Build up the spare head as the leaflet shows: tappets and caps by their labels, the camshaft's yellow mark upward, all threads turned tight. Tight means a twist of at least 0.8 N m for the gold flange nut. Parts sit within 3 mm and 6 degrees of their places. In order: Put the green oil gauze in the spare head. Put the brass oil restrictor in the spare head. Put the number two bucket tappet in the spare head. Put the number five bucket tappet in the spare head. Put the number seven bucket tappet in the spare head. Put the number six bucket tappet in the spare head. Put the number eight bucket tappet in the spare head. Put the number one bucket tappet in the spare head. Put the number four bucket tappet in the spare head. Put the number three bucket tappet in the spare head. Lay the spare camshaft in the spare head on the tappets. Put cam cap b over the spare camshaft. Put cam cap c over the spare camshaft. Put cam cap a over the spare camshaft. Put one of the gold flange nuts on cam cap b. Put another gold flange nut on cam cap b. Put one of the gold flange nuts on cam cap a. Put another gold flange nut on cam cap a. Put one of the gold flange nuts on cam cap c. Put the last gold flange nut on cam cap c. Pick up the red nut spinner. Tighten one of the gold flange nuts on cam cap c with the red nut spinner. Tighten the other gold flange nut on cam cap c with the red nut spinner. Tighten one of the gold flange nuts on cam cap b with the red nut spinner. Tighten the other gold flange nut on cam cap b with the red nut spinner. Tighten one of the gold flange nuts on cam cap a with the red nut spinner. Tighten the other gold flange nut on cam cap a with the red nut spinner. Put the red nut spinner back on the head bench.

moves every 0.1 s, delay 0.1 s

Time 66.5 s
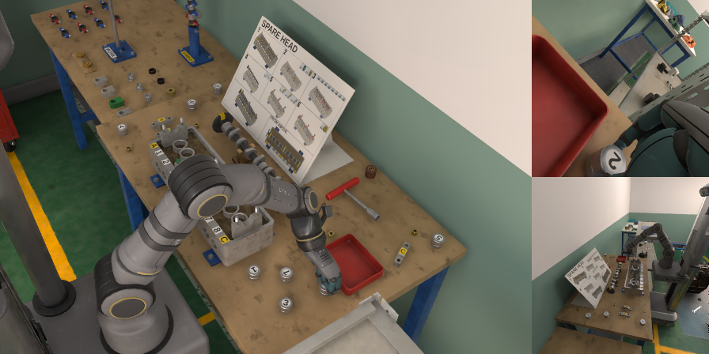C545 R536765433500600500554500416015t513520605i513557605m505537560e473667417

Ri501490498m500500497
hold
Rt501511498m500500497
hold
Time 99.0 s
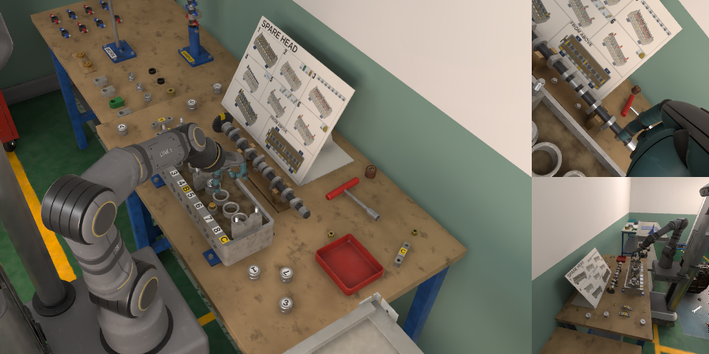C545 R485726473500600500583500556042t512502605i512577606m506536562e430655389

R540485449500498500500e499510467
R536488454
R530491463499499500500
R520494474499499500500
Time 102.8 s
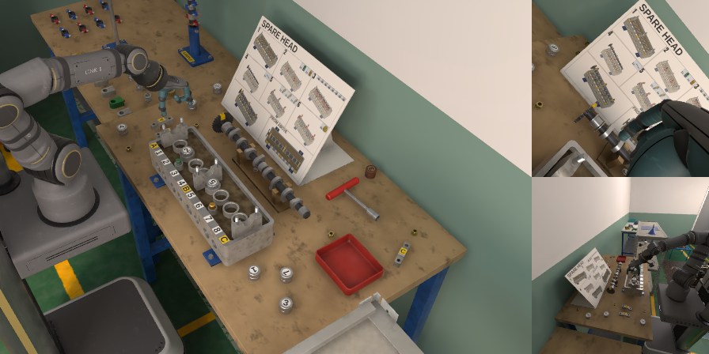C545 R446720536500600500582500557042t512502605i512577606m506536562e374658462

R501478500
R501462500
R501451500
R501452500
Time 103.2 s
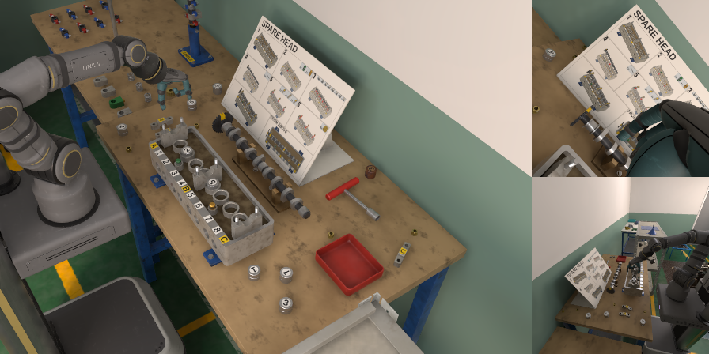C545 R446711536500600500582500557042t512502605i512577606m506536562e374659461

R500459500
R500474500
hold
R501495500
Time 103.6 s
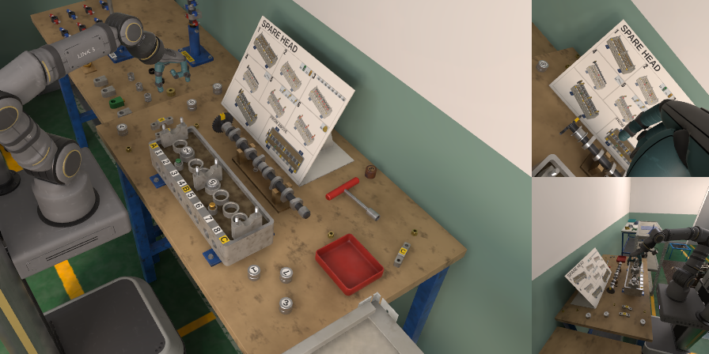C545 R446700536500600500582500557042t512502605i512577606m506536562e374659461

hold
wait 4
R501501501
hold
hold
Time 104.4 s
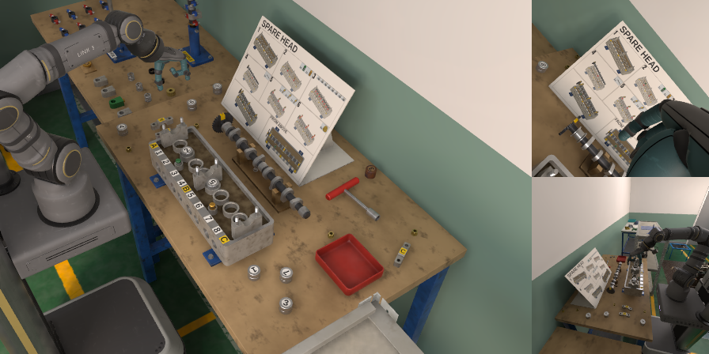C545 R446700537500600500582500557042t512502605i512577606m506536562e374659461

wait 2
R502499499
R506498498498501500500
R512496495496501500500e499495511
R520495493494502499500e498492520
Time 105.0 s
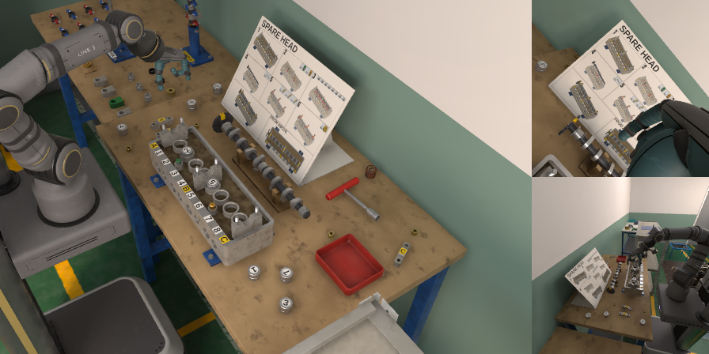C545 R446700536500600499582501557042t512502605i512577606m506536562e374659461

R527494490492502499500e498490529
R534494486491503500500e500489536
R541495483489502501500e506488543
R549498479489502502500e514489548
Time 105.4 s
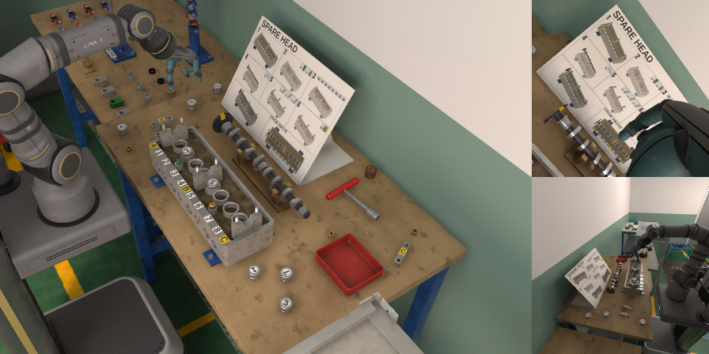C545 R454698532500600490583505555042t512502605i512577606m506536562e374656469

R555502475488501504500e524492550
R562508470489500505500e535496549
R567514463491498507500
R571520455494497508500
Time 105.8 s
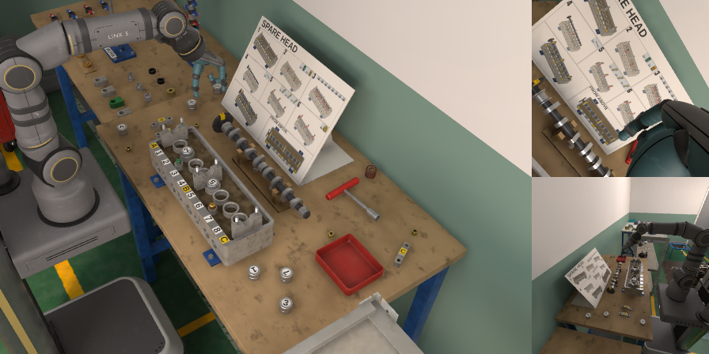C545 R471698524495597478583516553042t512502605i512577606m506536562e380653484

R572527445497495508500e565513522
R571533436500494508500e569519507
R568539425504494506500e571525491
R562543417507494505500e568531477
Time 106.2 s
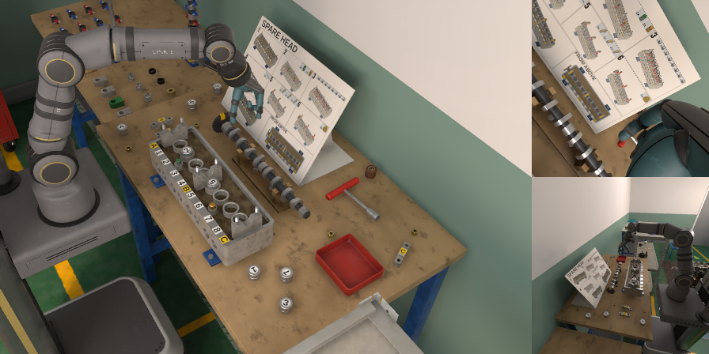C545 R495708504486596475578526557042t512502605i512577606m506536562e405658493

R554544410510494502500e561535465
R545544407512495499500
R535542406513496496500
R525540409512497493500
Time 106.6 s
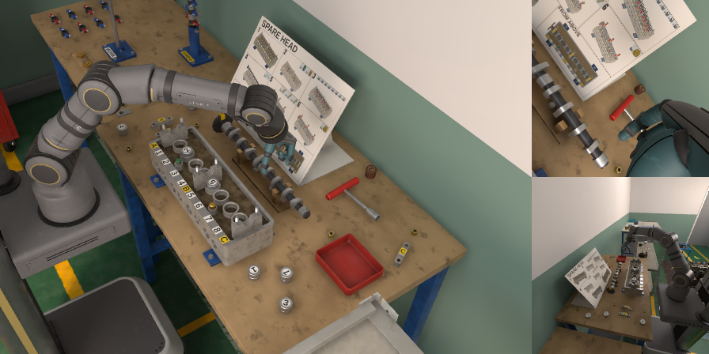C545 R510722475486598485574520564042t512502605i512577606m506536562e423670480

R516535415511498491500
R509530424510499491500
R504524436508499491500
R502519450506500493500
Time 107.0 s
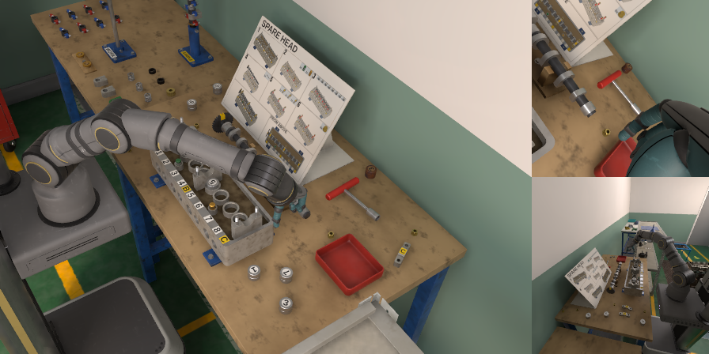C545 R514731453494600496574508567042t512502605i512577606m506536562e428678469

R500513466504500494500
R500507481
hold
hold
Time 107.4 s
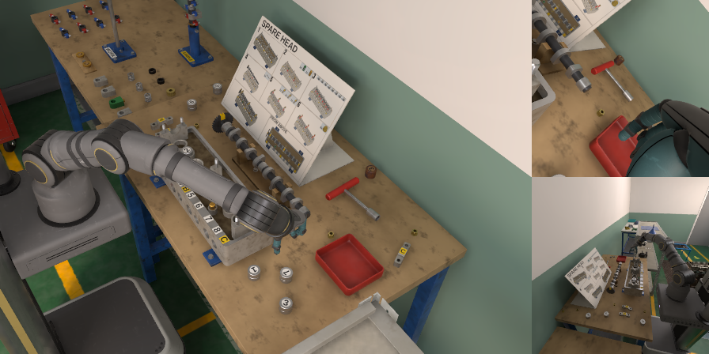C545 R514736442500600500574500568042t512502605i512577606m506536562e429684460

R500500500
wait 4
R499499501
hold
hold
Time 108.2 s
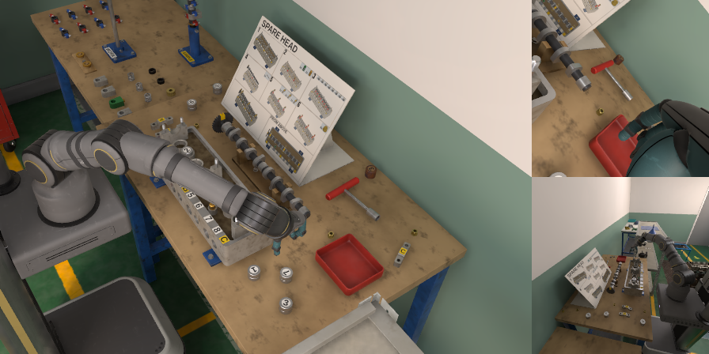C545 R514736442500600500574500568042t512502605i512577606m506536562e429684460

hold
R500510500
R500522500
R500540500
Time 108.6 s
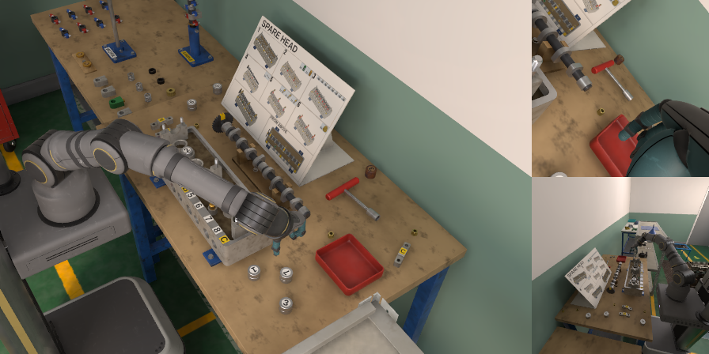C545 R514737442500600500574500568042t512502605i512577606m506536562e429684460

R500551500
R500551501
R500543500
R499528501
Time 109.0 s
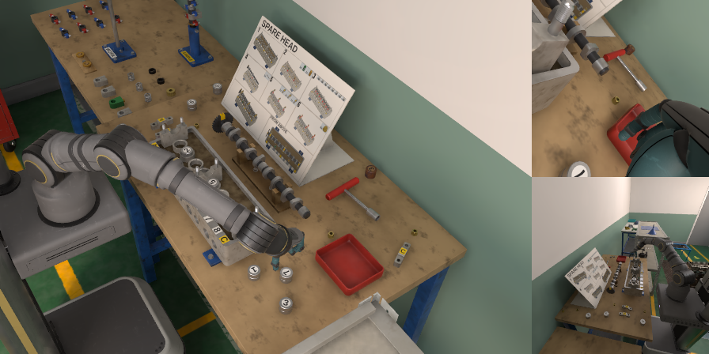C545 R514753442500600500574500568042t512502605i512577606m506536562e430688459

hold
R500505501
hold
hold
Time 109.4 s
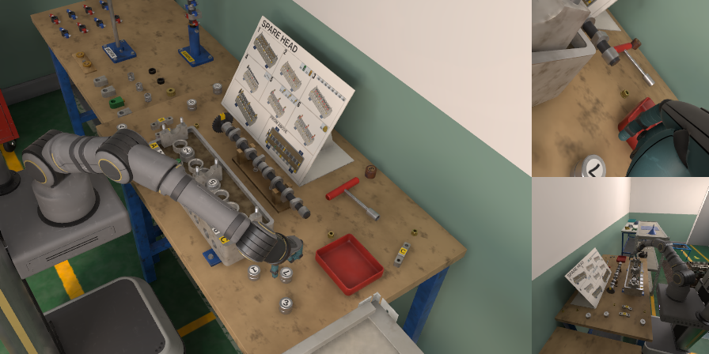C545 R514757442500600500574500568042t512502605i512577606m506536562e430689458

hold
R500508500t500502500
R500517500t500507500i500494500
R500523500t500511500i500490500
R500522501t500510500
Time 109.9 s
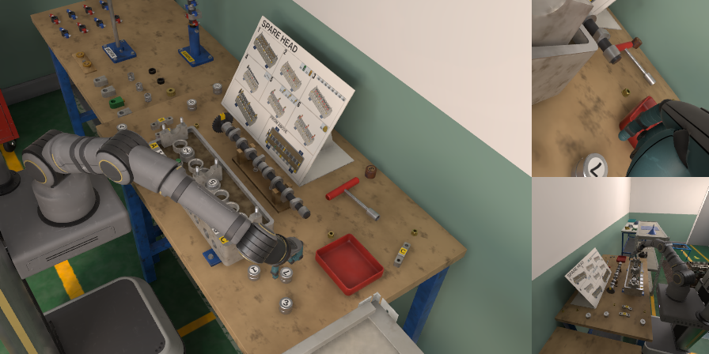C545 R514760442500600500574500568037t512505605i512574606m506536562e431690458

R500516501t501500500i500499500
Rt501504499i501496499
Rt500499500i500497500
R500501500t500503500i500495500
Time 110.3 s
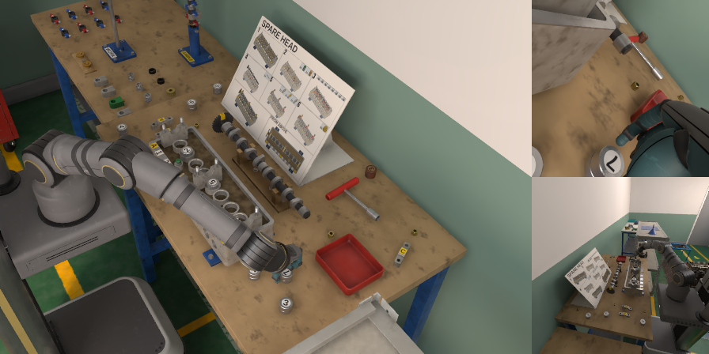C545 R514764442500600500574500568029t513510605i513568606m506536562e432692457

Rt500502500i500497500
Rt500510499i501491499m500500499
Rt500504500i500497500m500501501
Rt500508500i500495500
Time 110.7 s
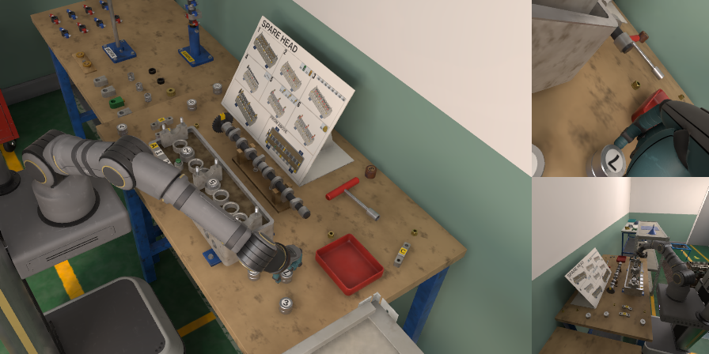C545 R514765442500600500574500568022t513515604i513562605m506536562e432692457

Rt500503500i500496500
Rt500504500i500495500
Rt500502499i500496499
Rt500506498i501493498m500500498
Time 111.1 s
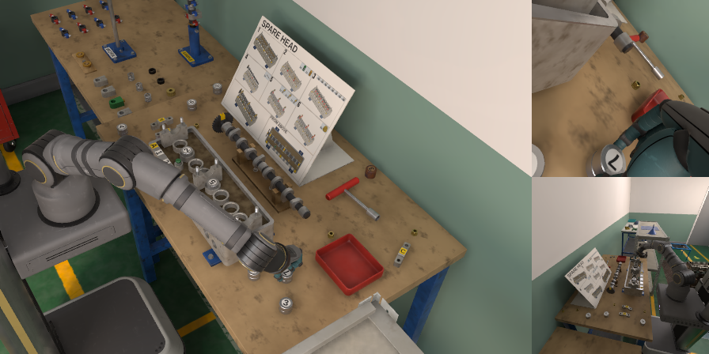C545 R514765442500600500574500568016t513519605i513558606m506537563e432692457

Rt500509498i501491497m500500497
Ri501492498
Rt501510498i501492498m500500497
Rm500500497
hold
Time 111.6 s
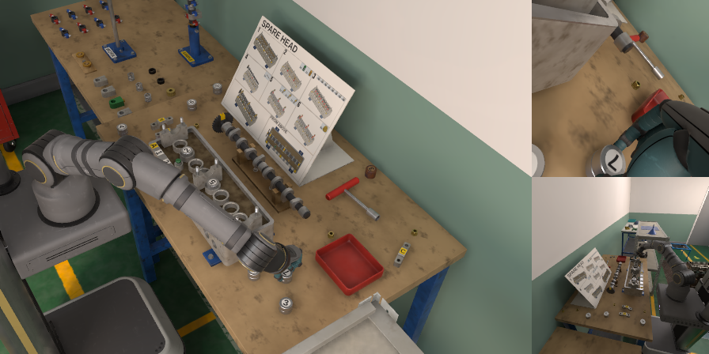C545 R514765442500600500574500568015t513519604i513557605m506537560e432692457

Rm500500497
hold
Rt501511498i501490498m500500498
Rt501515496i502486496m500500498
Rt501516496i502485496m500500498
R500499500m500500498
R500497500m500501498
